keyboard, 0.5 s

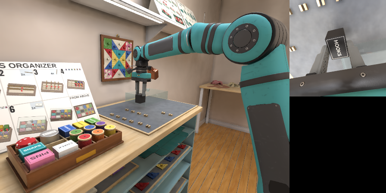R -17 185 884, 0 100 0, -79 0 62, 38. Camera 1136, 1 22 97, 100 -4 0

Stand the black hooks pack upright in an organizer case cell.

> a41 r15 s88 x5
